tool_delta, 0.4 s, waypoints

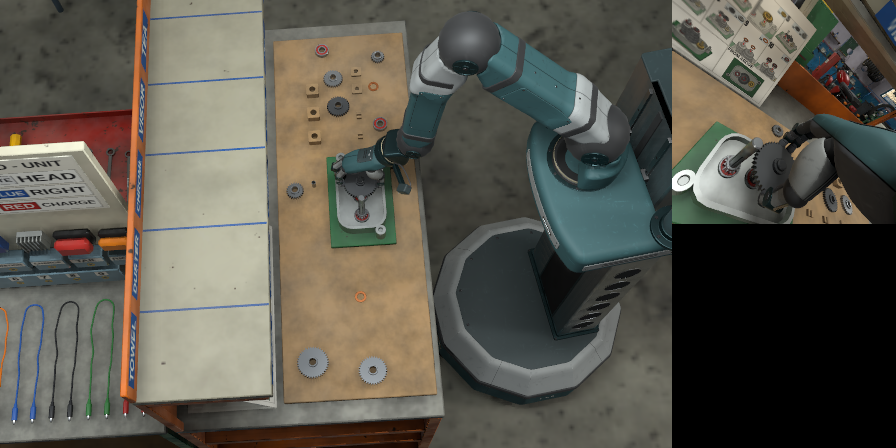R -20 1705 785, 1 100 0, -98 1 18, 66, tips 14 6 124, 24 87 126, 6 87 125. Camera 1827, -4 93 37, 100 4 0

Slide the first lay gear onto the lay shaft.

R500501544500500500486t501512500i499495500m500493499
